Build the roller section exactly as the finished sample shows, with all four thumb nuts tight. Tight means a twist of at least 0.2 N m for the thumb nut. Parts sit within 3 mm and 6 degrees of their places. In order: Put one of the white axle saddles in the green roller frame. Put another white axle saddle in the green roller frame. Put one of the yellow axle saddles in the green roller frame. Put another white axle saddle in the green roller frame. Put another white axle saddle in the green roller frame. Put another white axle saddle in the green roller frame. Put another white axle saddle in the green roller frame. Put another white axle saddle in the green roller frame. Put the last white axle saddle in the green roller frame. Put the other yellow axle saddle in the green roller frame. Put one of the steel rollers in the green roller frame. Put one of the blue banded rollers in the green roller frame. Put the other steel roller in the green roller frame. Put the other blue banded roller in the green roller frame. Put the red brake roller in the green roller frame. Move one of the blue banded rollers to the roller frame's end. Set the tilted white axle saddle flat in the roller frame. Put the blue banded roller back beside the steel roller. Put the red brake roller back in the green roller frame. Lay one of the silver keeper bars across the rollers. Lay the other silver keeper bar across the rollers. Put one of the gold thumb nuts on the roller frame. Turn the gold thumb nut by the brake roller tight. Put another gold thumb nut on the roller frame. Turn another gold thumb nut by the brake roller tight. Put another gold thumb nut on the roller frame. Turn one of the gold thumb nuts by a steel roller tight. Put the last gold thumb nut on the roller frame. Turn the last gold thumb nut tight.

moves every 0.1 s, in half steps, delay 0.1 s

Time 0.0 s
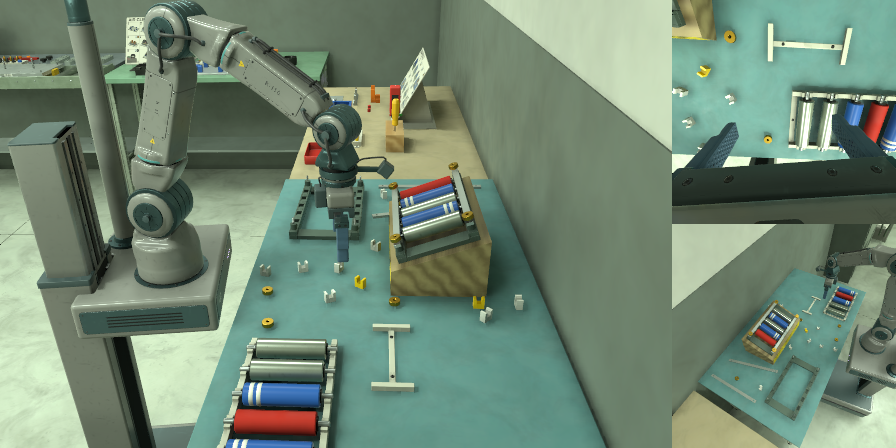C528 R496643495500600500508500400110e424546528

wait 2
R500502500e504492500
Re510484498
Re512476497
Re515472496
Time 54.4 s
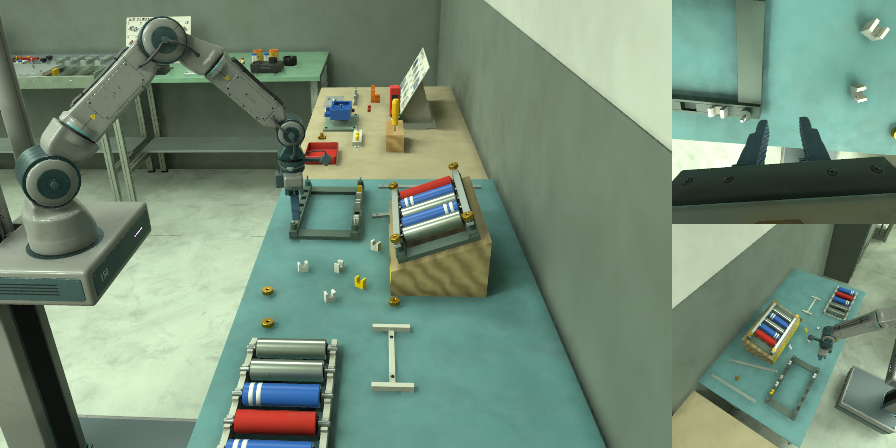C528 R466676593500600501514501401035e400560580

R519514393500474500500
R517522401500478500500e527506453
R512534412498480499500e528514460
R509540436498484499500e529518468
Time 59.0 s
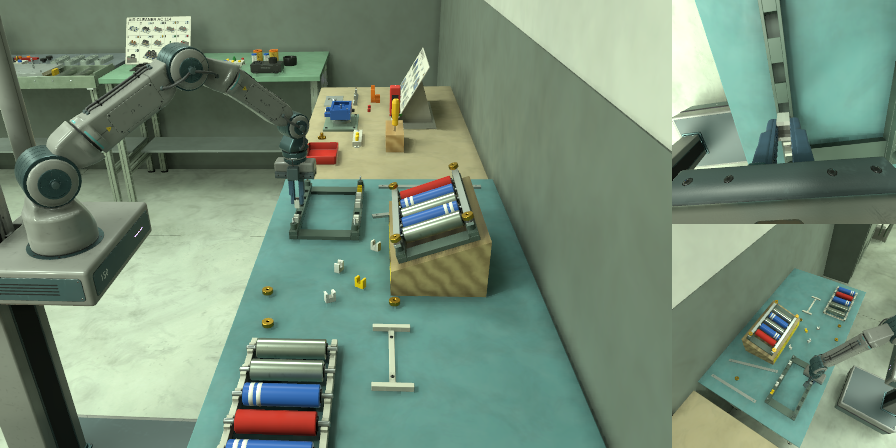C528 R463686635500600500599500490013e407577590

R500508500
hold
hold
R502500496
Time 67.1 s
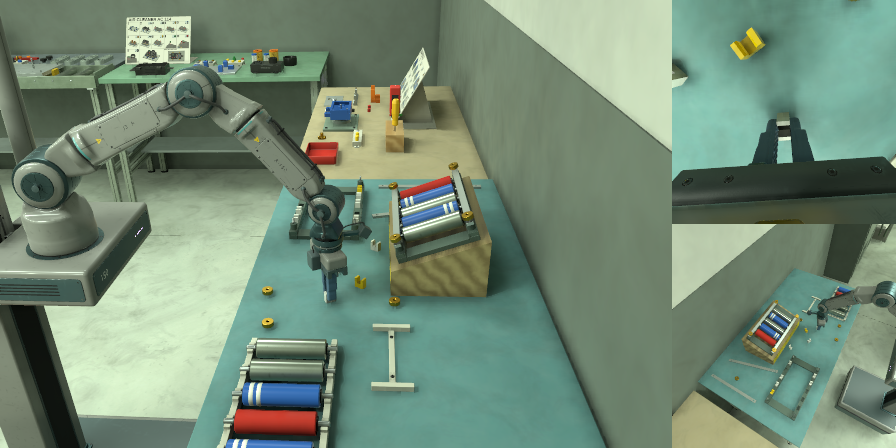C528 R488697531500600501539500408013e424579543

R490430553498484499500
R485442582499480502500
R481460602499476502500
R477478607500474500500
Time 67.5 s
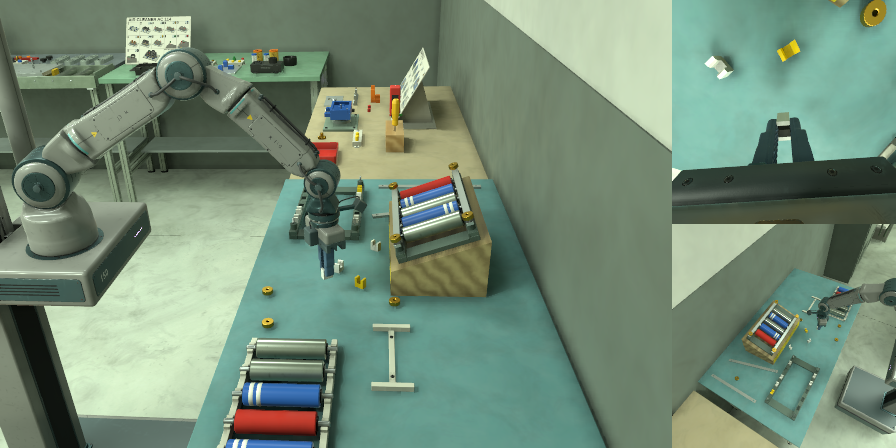C528 R487684541501600500548500412013e419570548

R474488608500474500500e480484555
R472494607500472500500e480490555
R477496607500470500500
R478496605500470500500
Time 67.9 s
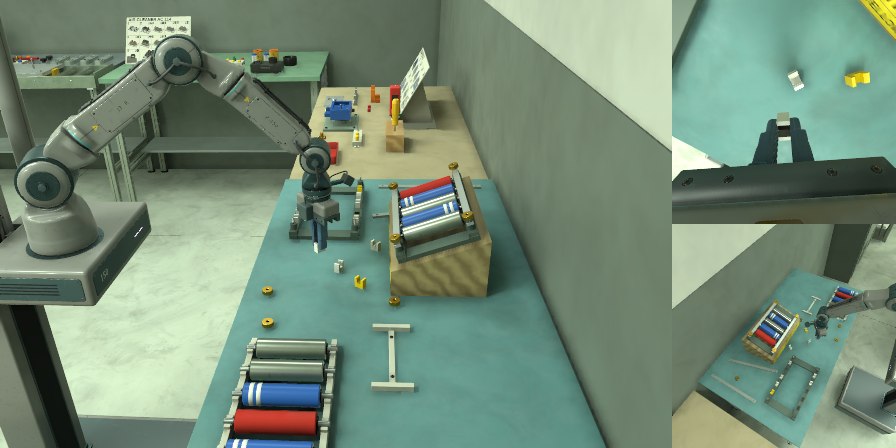C528 R481681564500600500565500424013e414565559

R479496603502468501500
R479498603502468501500
R478500605500468500500
R477500607500468500500
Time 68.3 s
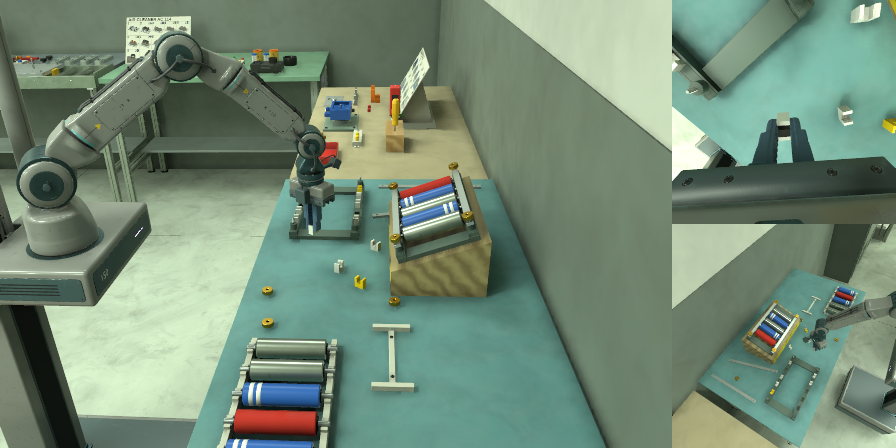C528 R477680587500600501581500441013e411566568

R477500611500470500500
R478502609500470500500
R479504612500470500500
R480502610501470498500
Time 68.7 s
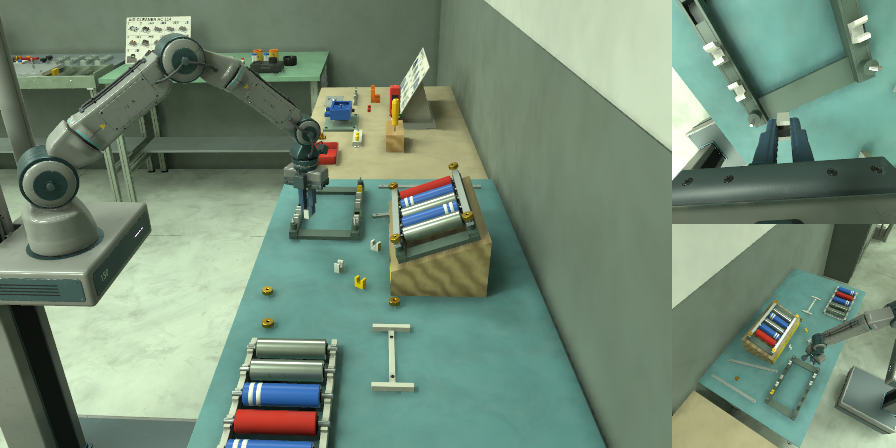C528 R472680610500600500592500461013e409569578

R474504608501472498500
R471506606500474500500e486534556
R473514600502478501500
R480524591502482501500
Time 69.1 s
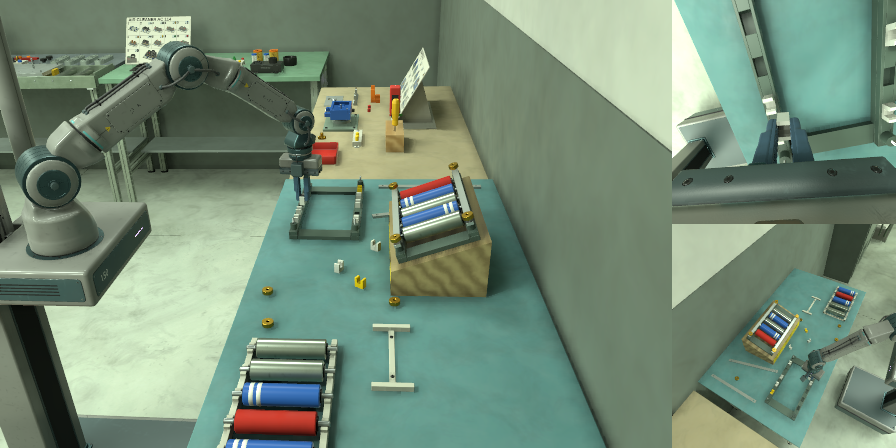C528 R467681634500600500598500481013e407576589

R488534561500486500500
R493536532500490500500
R497524512
hold
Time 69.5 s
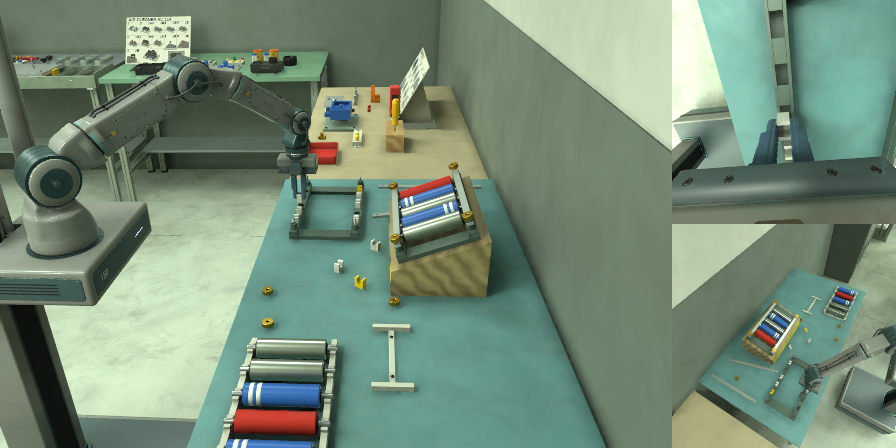C528 R464688648500600500600500492013e406586597

hold
hold
hold
R505506498
R507510499
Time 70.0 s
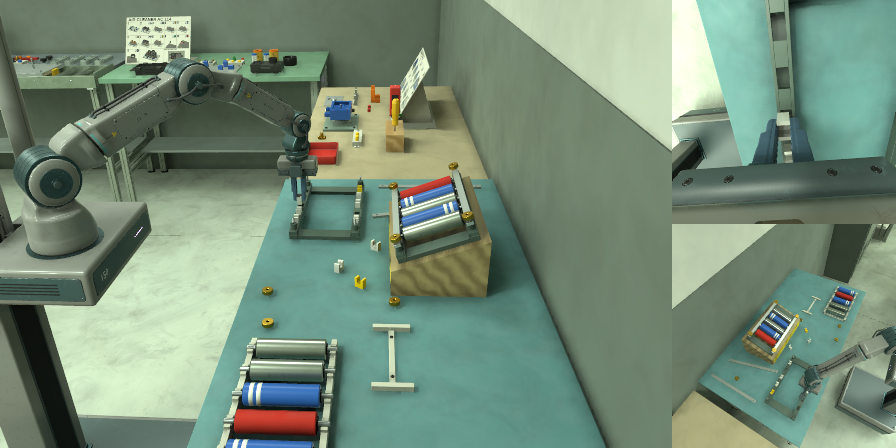C528 R464689648500600500600500492013e407586597

R507510499
R503506499
R502506496
R504508497
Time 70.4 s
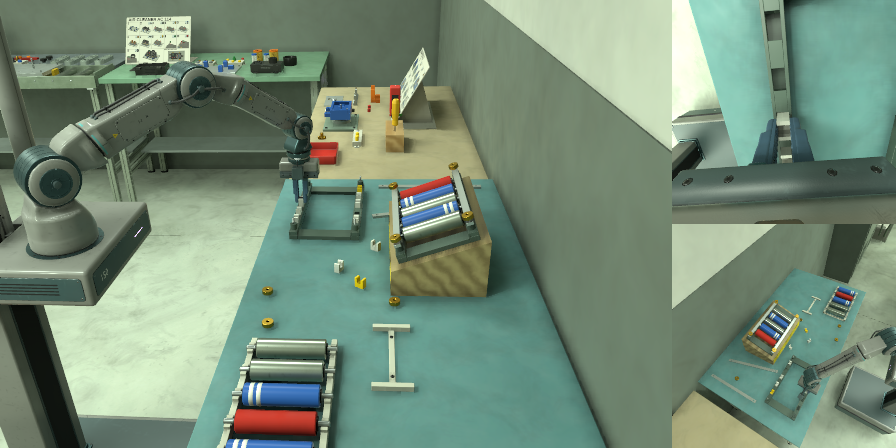C528 R465690648500600500600500492013e408588597

R504512497
R503518499
hold
R503518499
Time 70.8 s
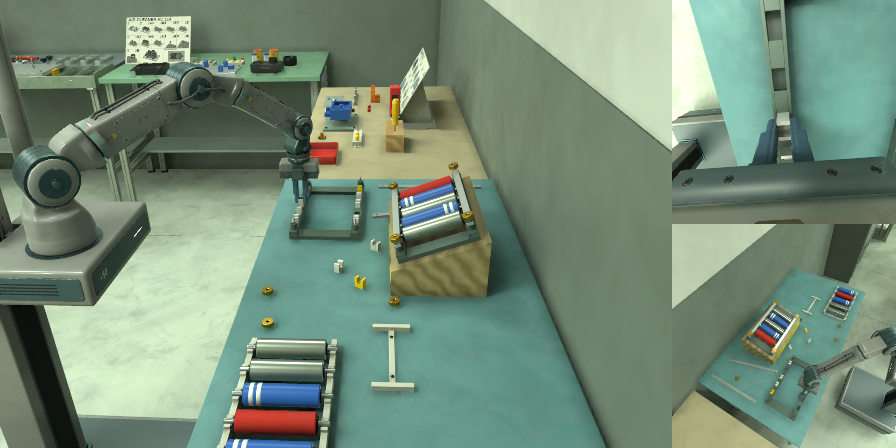C528 R465691648500600500600500492013e408589597

hold
hold
R503502499501500498514
R503502499501500498512
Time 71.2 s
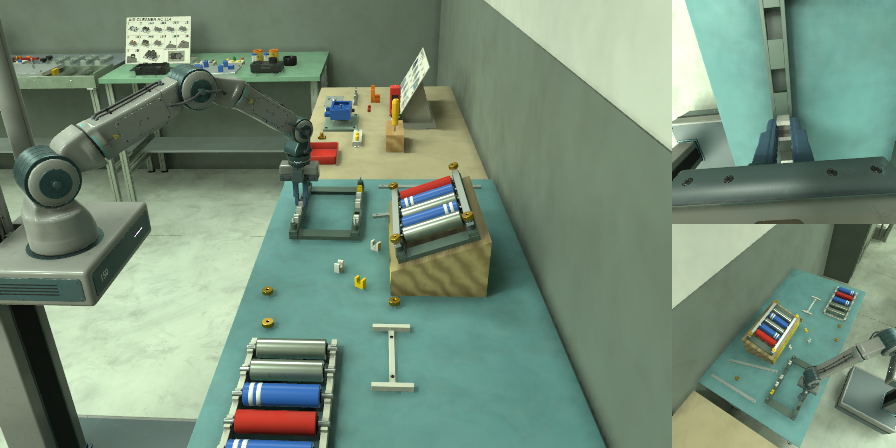C528 R465693648499600500600501493013e408590598

hold
hold
R500482500
R501454498
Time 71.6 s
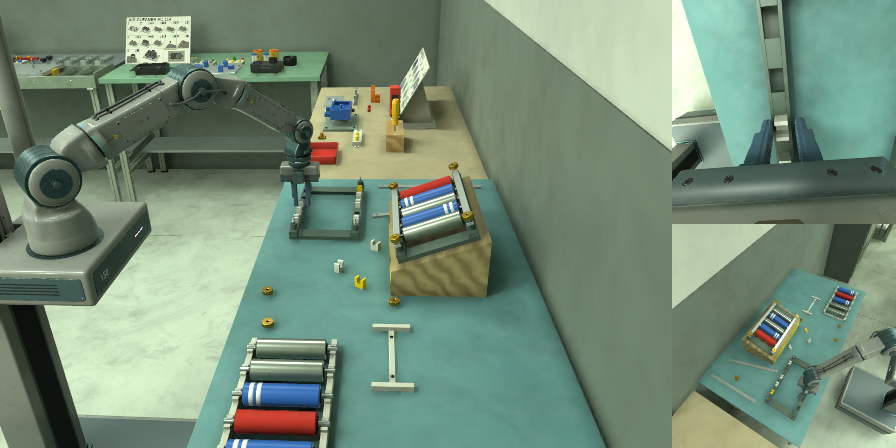C528 R465693648500600501600500492025e408590597

R497436479500504500500
R492436443500508500500
R492450416499512502500
R493468405499514502500
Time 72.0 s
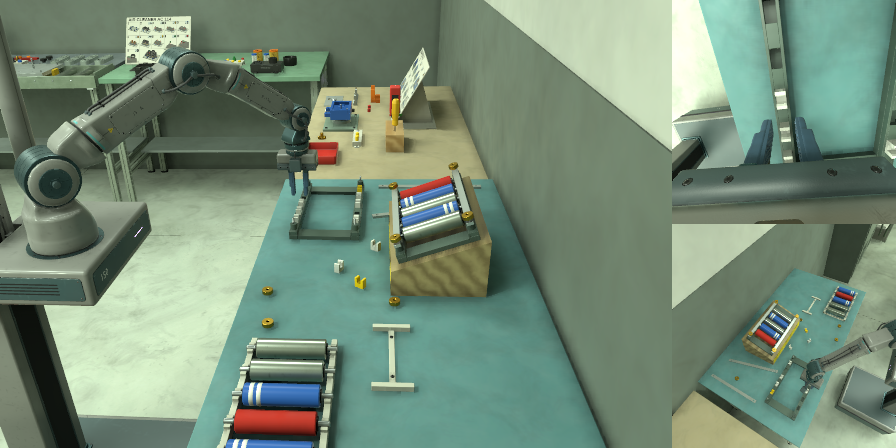C528 R465681640500600501599500489025e406579593

R493484401500516500500
R491490400500516500500
R492492398499516502500e489456459
R492496398499516502500e491462460
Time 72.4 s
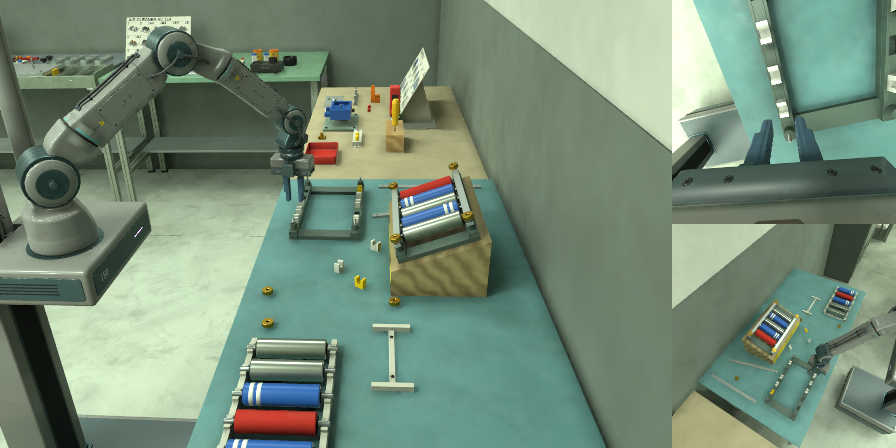C528 R463677619500600501597500477025e404566582

R492500407498512499500
R493502423498510499500
R496502449
R498502477
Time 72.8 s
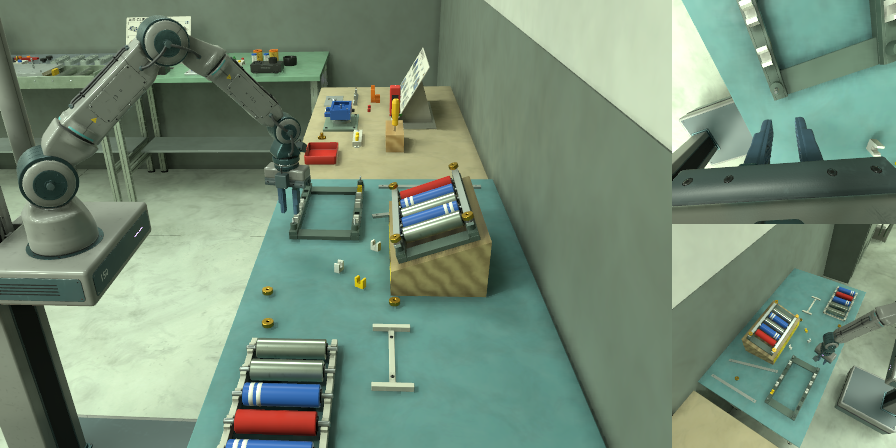C528 R461677601501600500595500468025e402559574

hold
hold
hold
B502500503
B507500512
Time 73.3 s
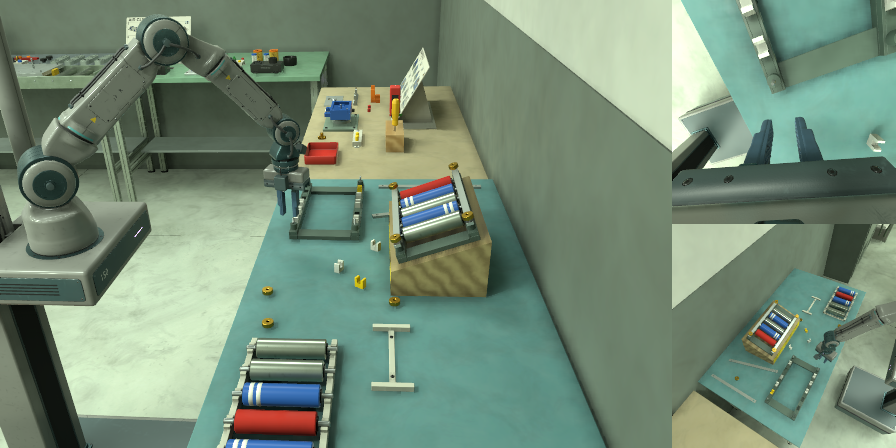C528 R461677599500600500595500469025e402558573

B514500526
B522501541
R501500503 B529501553
B535502562
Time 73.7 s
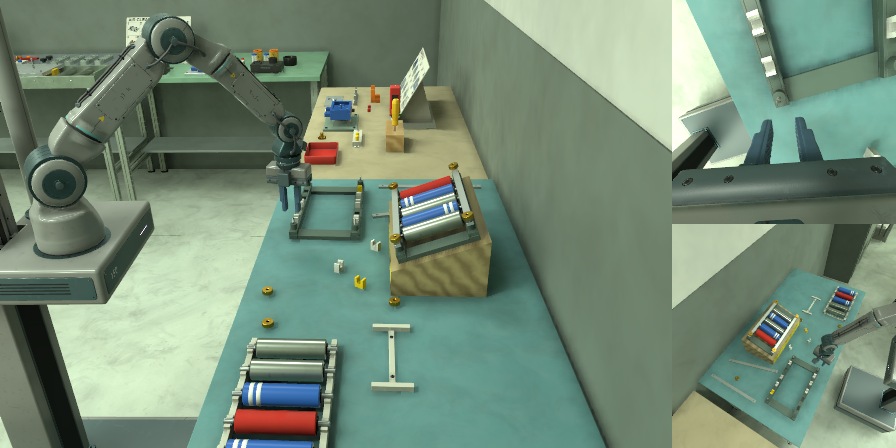C528 R462677608500600500597500475025e406558578

R499500502 B539502569
B541503574
B542503576
B543503576
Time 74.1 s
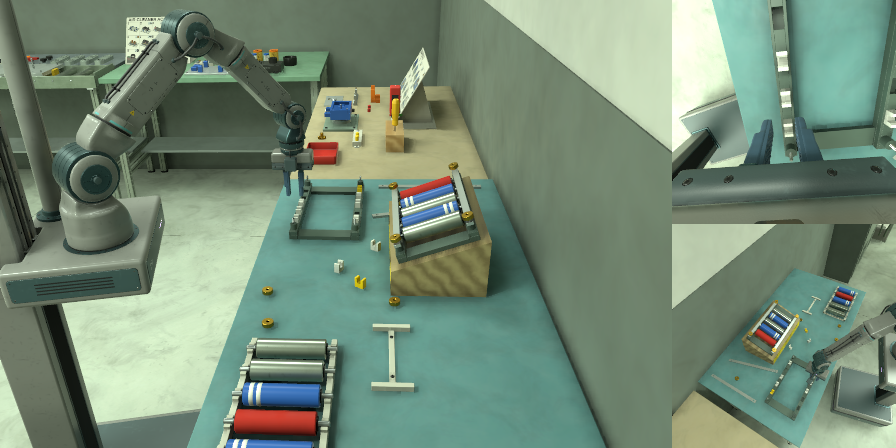C528 R462677635500600500600500495025e413558593

B542503573
B538503568
B533502560
B528502549
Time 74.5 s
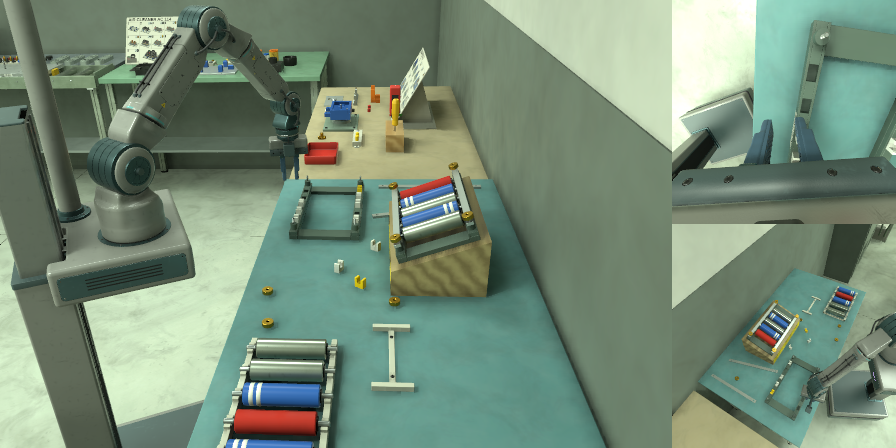C528 R456677663500600500599500517025e416558612

R501500498 B522501537
B515501524
R501500498 B507501510
R502498496
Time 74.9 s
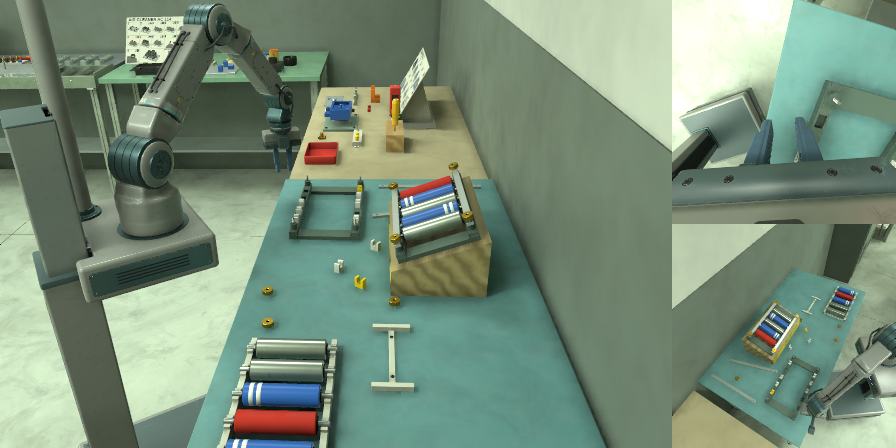C528 R450677678500600500596500528025e417558623

hold
hold
hold
R511498472500504500509 B500500500
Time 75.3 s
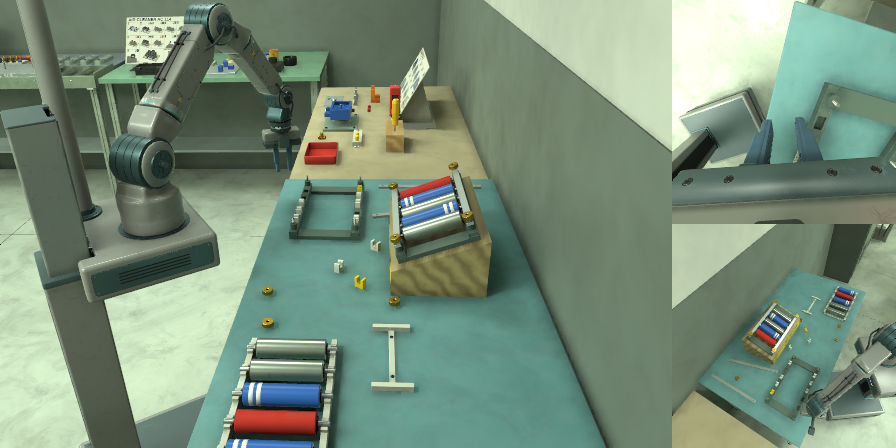C528 R450677678500600500596500529025e417558623

R522494442500508500500
R533494418500512500500
R538496407500516500500
R541498402500518500500
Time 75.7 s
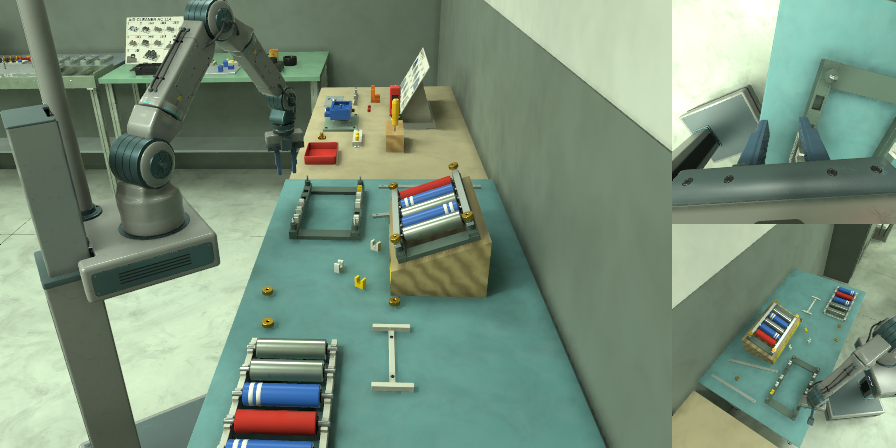C528 R454676668501600500597499523034e419554618

R542498400500518500500
R540500399500520500500
R538502399499520502500
R538500399499522502500
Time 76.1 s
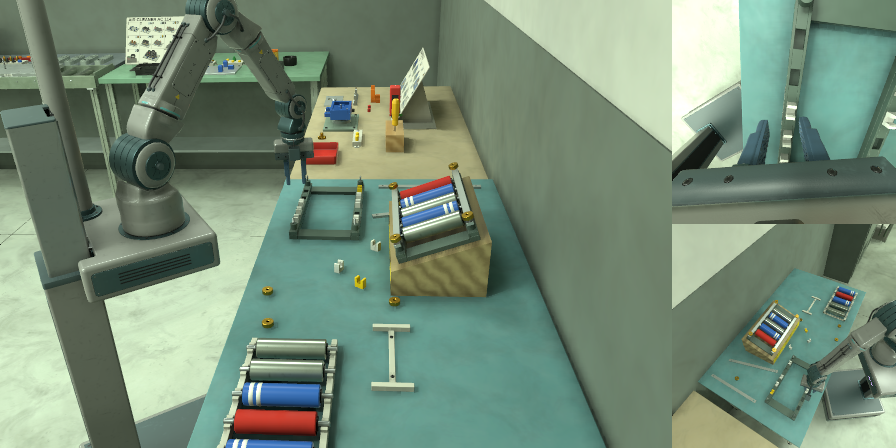C528 R463676647501600501600499510034e424549607

R542496400500522500500
R540496399498522499500
R537496400498522499500e514488462
R537498400500522500500e517492461
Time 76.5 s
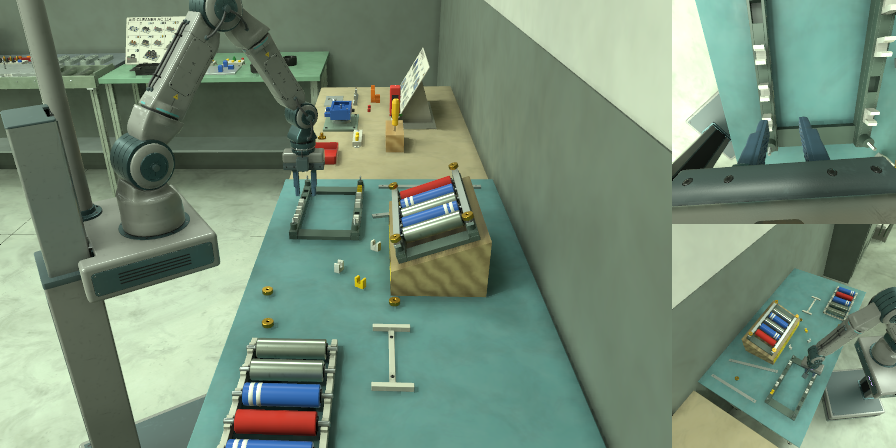C528 R472676625500600500600500493034e428545597

R539500401500522500500
R540504399500522500500
R539506401500522500500
R538504399500522500500
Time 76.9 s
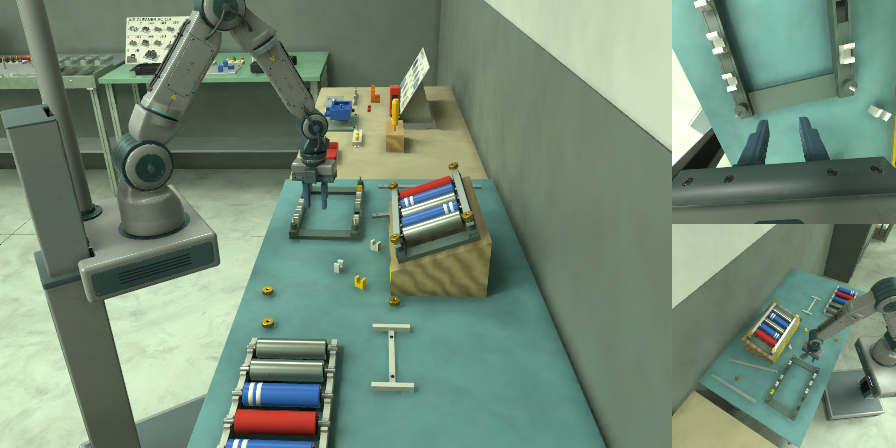C528 R480676604500600501597500477034e433544588

R537500396498520499500
R537502398498518499500
R537510402500518500500
R537524411500518500500
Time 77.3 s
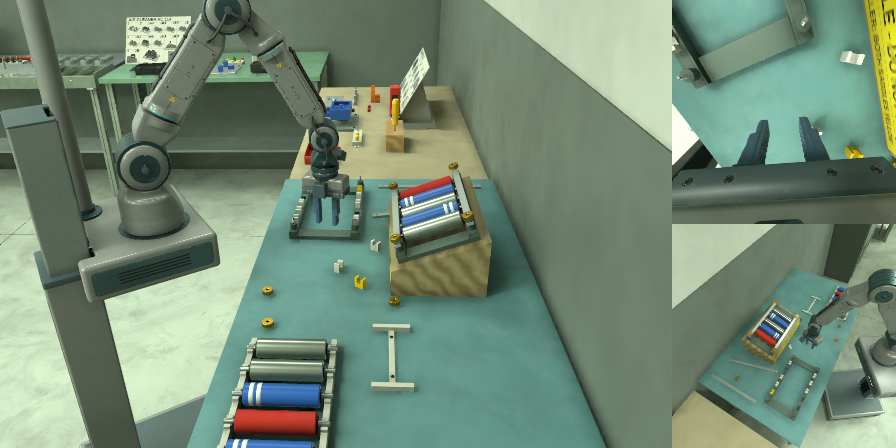C528 R487677582501600500593499463034e438545578

R532536425500514500500
R521542452500510500500
R510540476
R502524492498502499500
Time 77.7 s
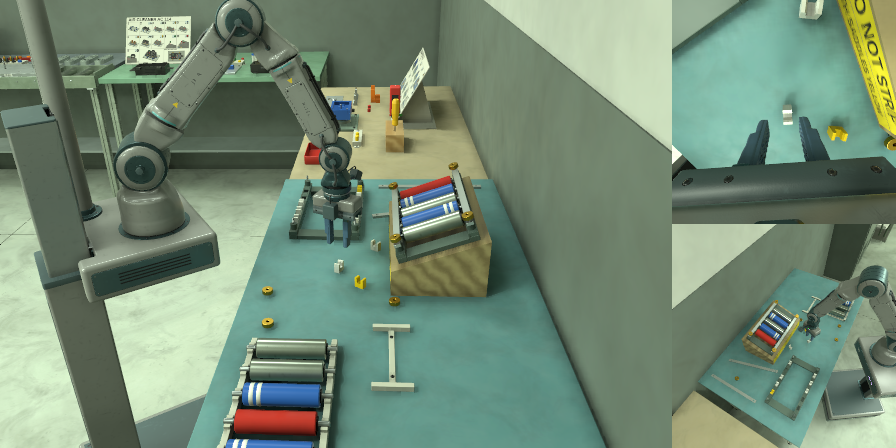C528 R494683566500600501588500453034e447550570

hold
hold
hold
R498522495
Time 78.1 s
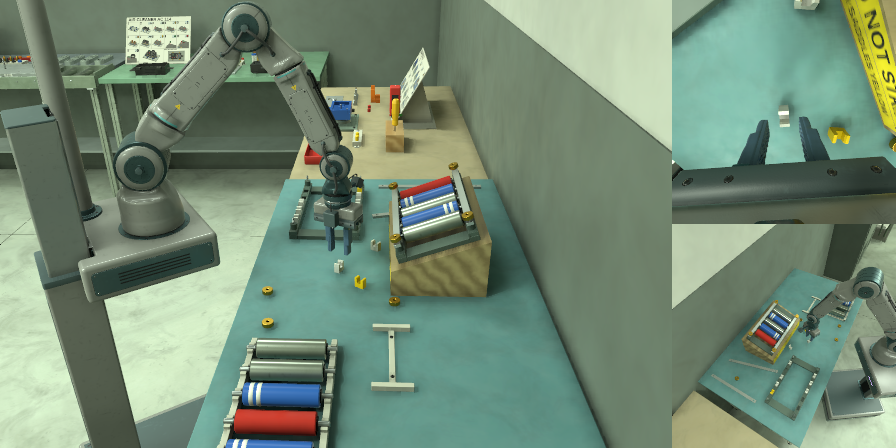C528 R494686565500600500588500452034e449552570

R495542491500502500500
R496548494
R499542497
R499530497
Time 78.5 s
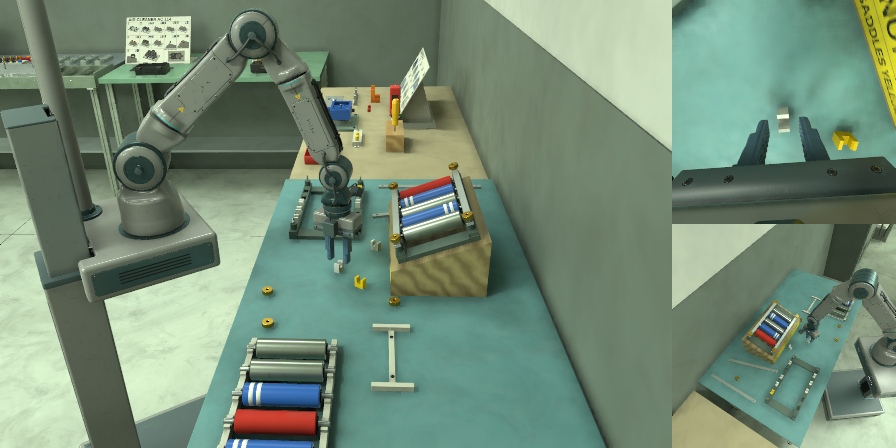C528 R494693564500600500587500451034e453556569

R501518498
hold
hold
R500500500500500500473
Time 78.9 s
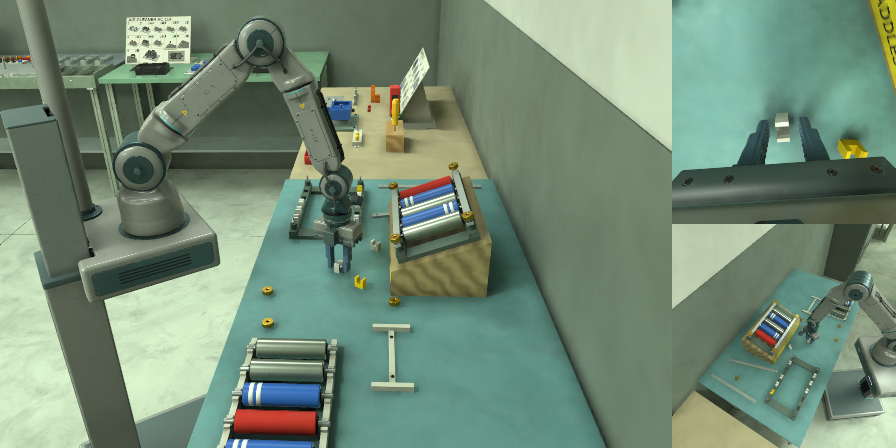C528 R494698563500600500587500451034e456559568

hold
hold
hold
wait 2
R499468506500498500500
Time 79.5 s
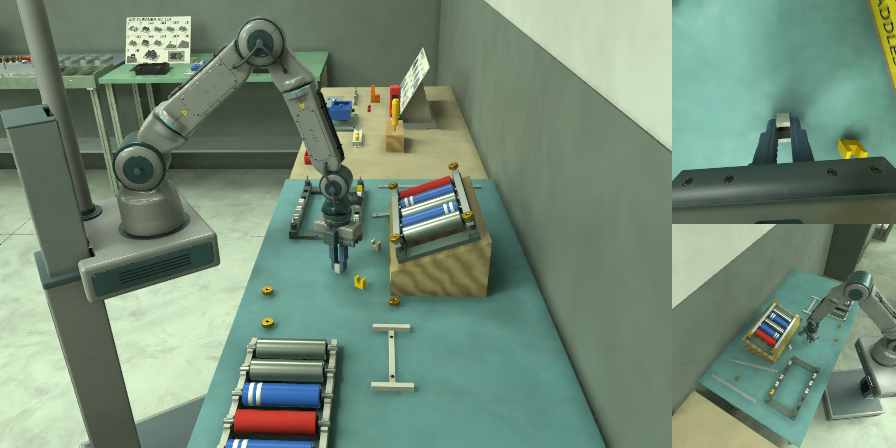C528 R494698563500600500587500451013e456559568

R497440516500496500500e460460518
R490432544500494500500e450456534
R484444570499492502500e451464545
R477462589499488502500e457474552
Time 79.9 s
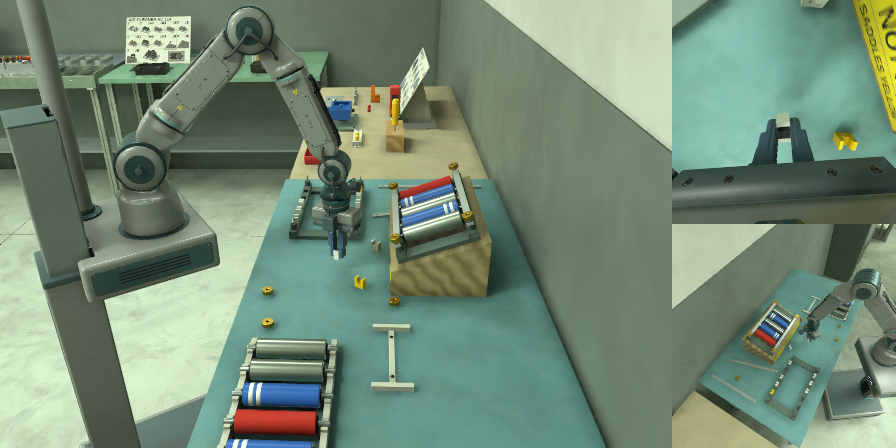C528 R493688568501600500589499454013e449553572

R472478598500488500500e465484554
R471486601502488501500e468490551
R471488601502488501500
R472492602500486500500
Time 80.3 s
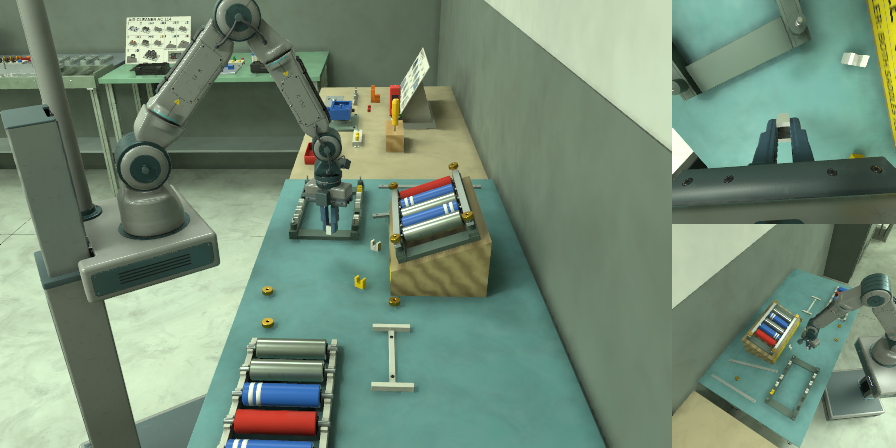C528 R487682588500600500592500462013e441549583

R472496604500486500500
R470500603500486500500
R469500600500486500500
R467500600502486501500
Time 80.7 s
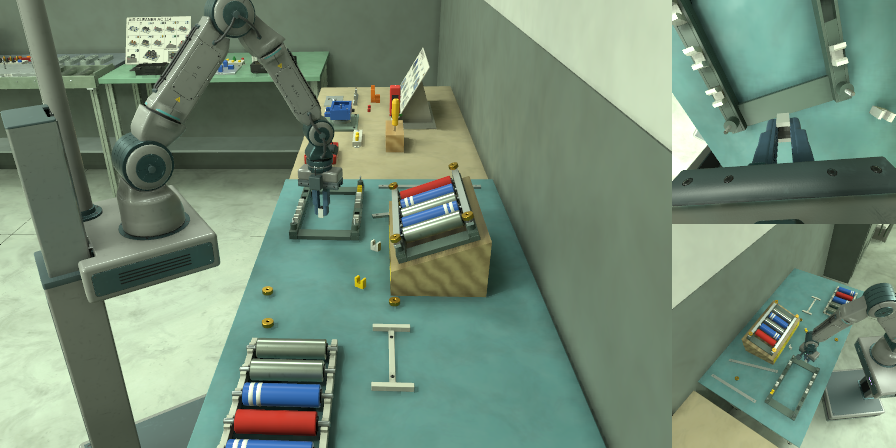C528 R481681610500600500596500471013e435549594

R467502600502486501500
R470500599500486500500
R473498600501488498500
R474500599500488500500
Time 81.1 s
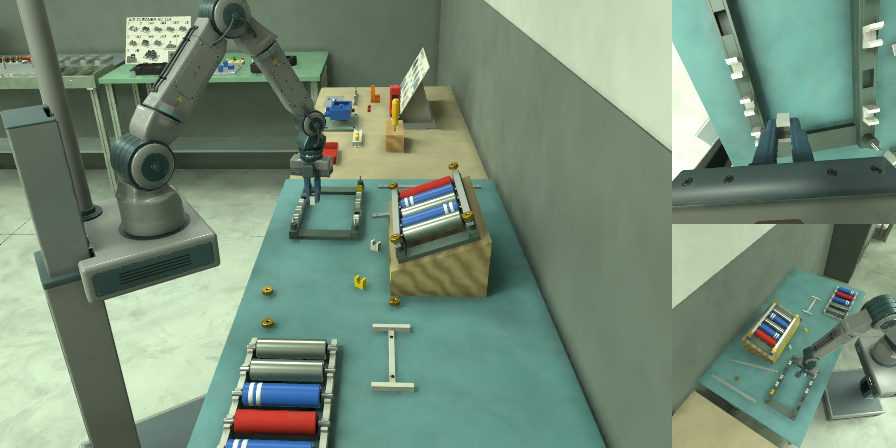C528 R475681631500600500598500481013e431551604

R471506595500488500500
R473516592502490501500e481528553
R475524583502492501500e486534551
R483532558500494500500e496534540
